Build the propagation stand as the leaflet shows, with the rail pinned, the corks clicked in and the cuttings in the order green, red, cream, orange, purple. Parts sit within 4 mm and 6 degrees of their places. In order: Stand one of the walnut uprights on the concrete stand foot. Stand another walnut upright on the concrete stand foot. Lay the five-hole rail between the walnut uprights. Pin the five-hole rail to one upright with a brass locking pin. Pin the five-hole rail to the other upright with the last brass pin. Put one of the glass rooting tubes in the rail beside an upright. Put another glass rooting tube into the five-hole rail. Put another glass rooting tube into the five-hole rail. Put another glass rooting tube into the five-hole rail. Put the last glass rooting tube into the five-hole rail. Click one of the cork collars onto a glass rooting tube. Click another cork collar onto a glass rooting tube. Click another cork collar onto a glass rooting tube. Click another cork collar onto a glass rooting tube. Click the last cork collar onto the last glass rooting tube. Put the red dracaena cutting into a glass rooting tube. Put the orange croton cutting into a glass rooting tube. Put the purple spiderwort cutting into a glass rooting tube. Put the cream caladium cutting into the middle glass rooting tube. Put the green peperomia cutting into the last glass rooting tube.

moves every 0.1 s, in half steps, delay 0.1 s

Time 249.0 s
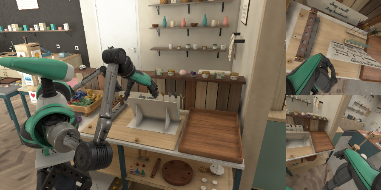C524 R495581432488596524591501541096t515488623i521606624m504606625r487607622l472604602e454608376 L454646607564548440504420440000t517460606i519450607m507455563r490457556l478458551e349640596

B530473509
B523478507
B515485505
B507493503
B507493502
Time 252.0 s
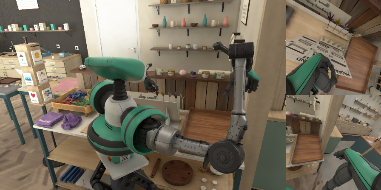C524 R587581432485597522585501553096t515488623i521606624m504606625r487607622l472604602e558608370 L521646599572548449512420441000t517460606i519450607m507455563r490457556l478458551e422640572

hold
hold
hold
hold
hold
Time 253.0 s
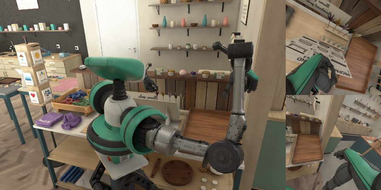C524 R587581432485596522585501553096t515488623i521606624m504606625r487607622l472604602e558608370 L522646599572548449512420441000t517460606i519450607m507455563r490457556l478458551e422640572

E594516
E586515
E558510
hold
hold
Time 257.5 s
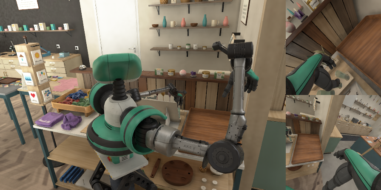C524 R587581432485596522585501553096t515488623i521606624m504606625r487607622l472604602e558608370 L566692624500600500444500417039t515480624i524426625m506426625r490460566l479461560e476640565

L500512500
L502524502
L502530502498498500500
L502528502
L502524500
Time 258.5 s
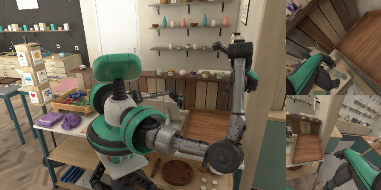C524 R587581432485596522585501553096t515488623i521606624m504606625r487607622l472604602e558608370 L567701624500600499445499417039t515480624i524426625m506426625r490460566l479461560e479641562

Lt500497500i500503500m500502500
Lt500495500i500505500m500504500
Li500505500
Lt500496500i500505500m500504500
Lt500496500i500505500m500504500
Lt500496500i500505500m500504500
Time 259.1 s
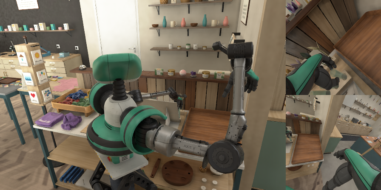C524 R587581432485596522585501553096t515488623i521606624m504606625r487607622l472604602e558608370 L567701624500600499445499417030t515475624i524432625m506430625r490460566l479461560e479641562

Lt500496500i500505500m500504500
Lt500496500i500505500m500504500
Lt500501500i500501500m500504501
Lt500501500m500504501
Lm500505500
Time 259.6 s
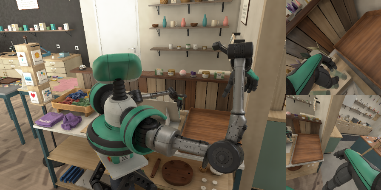C524 R587581432485596522585501553096t515488623i521606624m504606625r487607622l472604602e558608370 L567701624500600499445500417021t515473625i524437626m506437626r490460566l479461560e479641562

Lt500497499i500502499m500501499
Lt501490498i499505499m500503498r500500499l500500499
Lt501487497i499506499m500503498r500500497l501500497
Lt501487497m500505498
Lt501487497i499507498m500506498r500500497l501499497
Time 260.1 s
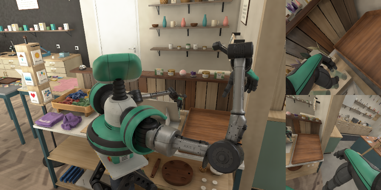C524 R587581432485596522585501553096t515488623i521606624m504606625r487607622l472604602e558608370 L567701624500600499445499417019t515472624i524438626m506438625r490460564l479461558e479641562

Lt501485496i499508497m499507497r500500497l501499497
hold
Lr500500497l500500498
Lr500500497l500500498
hold
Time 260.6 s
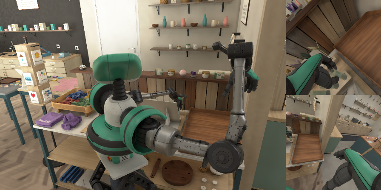C524 R587581432485596522585501553096t515488623i521606624m504606625r487607622l472604602e558608370 L567701624500600499445499417018t515471624i524438625m506439625r490460559l479460554e479641562

Lr500499498l500499498
hold
hold
Lm500506498r499499499l500499499
hold
hold
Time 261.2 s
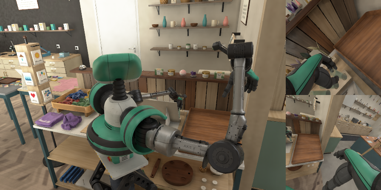C524 R587581432485596522585501553096t515488623i521606624m504606625r487607622l472604602e558608370 L567701624500600499445499417018t515471624i524438625m506439625r490458557l478459552e479641562

Lr500499499
hold
hold
L500476500
L502454500
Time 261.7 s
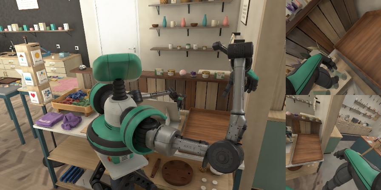C524 R587581432485596522585501553096t515488623i521606624m504606625r487607622l472604602e558608370 L567699624500600499444500417017t515471624i524438625m506439625r490458556l478458551e479641562

L500444502
L500442500
L504430503498500500500e496470514
L505416507496500499500
L500404514492496501500t502484495i498509497
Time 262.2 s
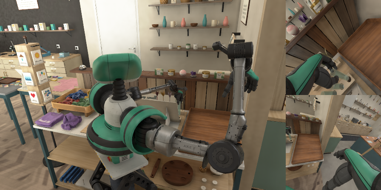C524 R587581432485596522585501553096t515488623i521606624m504606625r487607622l472604602e558608370 L567683625500600499445499417017t515471624i524438625m506439625r490458556l478458551e477637565

L489402520486490500500t502485496m500505498
L460412524488482500500
L431430525494474501500
L409450526500468502500
L397464522504468503500t502482495i498510497m500507497
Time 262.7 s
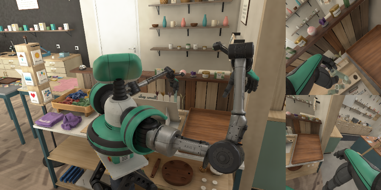C524 R588581432485596522585501553096t515488623i521606624m504606625r487607622l472604602e558608370 L557661630502600491459493409017t515471624i524438625m506439625r490458556l478458551e475627570

L394474515505468505500t502480493i498512496
L395480511507468507500t502479493m500508496
L393484509507468509500t502480493e422498520
L391488509507470509500e421494516
L389494508508470511500e421492510
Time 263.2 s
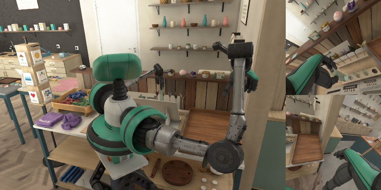C524 R587581432485596522585501553096t515488623i521606624m504606625r487607622l472604602e558608370 L525654634498600499490498400017t515470624i524438625m506439625r490458556l478458551e448630577

L390498506508472511500
L390500502506474511500
L392500501506474511500
L394500501507474509500
L394500501507476509500
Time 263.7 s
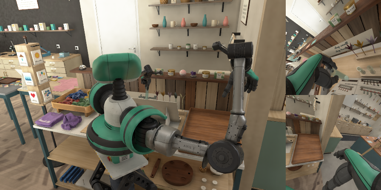C524 R587581432485596522585501553096t515488623i521606624m504606625r487607622l472604602e558608370 L495653635489599504516506401017t515470624i524438625m506439625r490458556l478458551e426625577

L392504501507478509500
L393506499507480509500
L393506499507480509500
L393504497505482507500
L395504497505484507500e439428464
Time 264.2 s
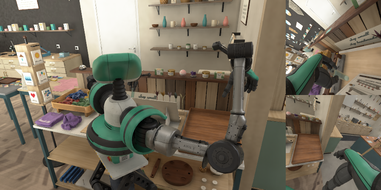C524 R587581432485596522585501553096t515488623i521606624m504606625r487607622l472604602e558608370 L466655634480598508533515407017t515470624i524438625m506439625r490458556l478458551e405609571

L393506495505484507500t503481494i497513496
L393506495505486505500
L393506495503488505500
L393510495502492502500
L391514495
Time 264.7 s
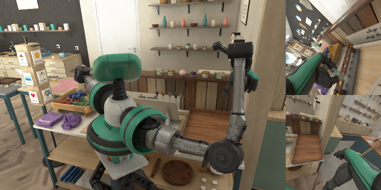C524 R587581432485596522585501553096t515488623i521606624m504606625r487607622l472604602e558608370 L436657633475596510543520412017t515470624i523438626m506439625r490458556l478458551e392591557

L393518495
L406524493
L436532494
L466538497500500502500
L488538500
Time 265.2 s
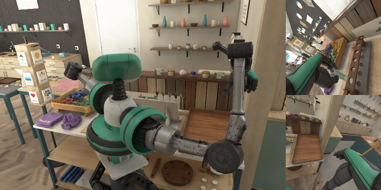C524 R587581431485596522585501553096t515488623i521606624m504606625r487607622l472604602e558608370 L416664631475596510543520412017t515470624i523438626m506439625r490458556l478458551e387584547

L500534500t501487496i498511496m500504498r500499499
L502520498m500504499
hold
hold
L500500500
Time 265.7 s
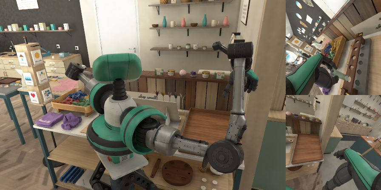C524 R587581432485596522585501553096t515488623i521606624m504606625r487607622l472604602e558608370 L415670631475596510543520412017t515471624i523438625m506439625r490457556l478458551e388585549

hold
L500500500501500496500
L499500496503500492500
L499502494506500491500
L501506496
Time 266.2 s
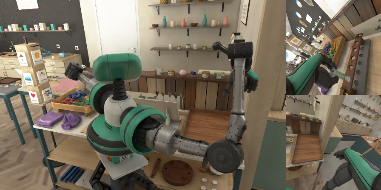C524 R587581432485596522585501553096t515488623i521606624m504606625r487607622l472604602e558608370 L415670630479597512544520412017t515471624i523438625m506439625r490457556l478458551e387585548

L502506498500500498500
L502504498498500498500
L500500500497500493500
L493500503495500491500
L485500506492500485500
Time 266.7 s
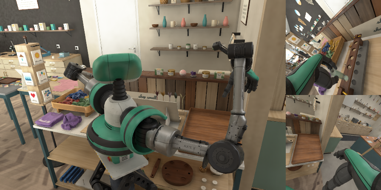C524 R587581432485596522585501553096t515488623i521606624m504606625r487607622l472604602e558608370 L416671630483598511545518412017t515471624i523438625m506439625r490457556l478458551e386585547

L476502508491502478500
L470504511490500476500t502484496i499511496m500505498
L466510511490500474500t502485496
L474514510493500479500t502483495i498512496
L487520506t502481494i497512496m500506498
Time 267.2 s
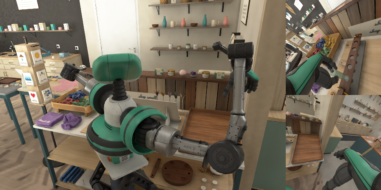C524 R587581431485596522585501553096t515488623i521606624m504606625r487607622l472604602e558608370 L409671632503600503546502411017t514471624i524439625m506440625r490457556l478458551e383584542

L498522502t503480494
hold
L504520503t504480494
hold
L504520503t504479493i499510497m500509496
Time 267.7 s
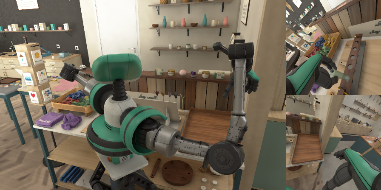C524 R587581431485596522585501553096t515488623i521606624m504606625r487607622l472604602e558608370 L408672632505600503547501412017t513471624i523439625m505439625r490457556l478458551e383584542

hold
L506514501
L506506503
L503498505
L501490504
L504486501499500504500
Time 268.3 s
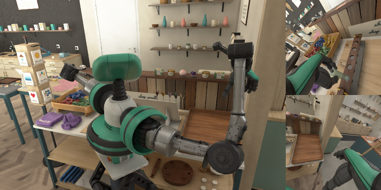C524 R587581432485596522585501553096t515488623i521606624m504606625r487607622l472604602e558608370 L409671633505600502546500411016t515470624i524438625m505440625r490457556l478458551e383584541

L508486499501500508500t501486497i498508498m500506498
L515492496503500517500
L523500494506500525500t501486496
L527506494507500530500
L529508495507502532500
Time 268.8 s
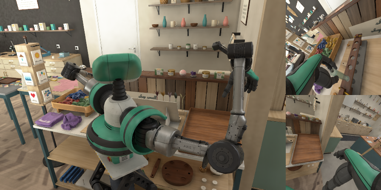C524 R587581431485596522585501553096t515488623i521606624m504606625r487607622l472604602e558608370 L412670632491599505546509412017t515470624i524438626m505439625r490457556l478458551e386583546

L527508496505502529500
L521506495506500525500
L513504496503500517500
L505502497501500506500
hold
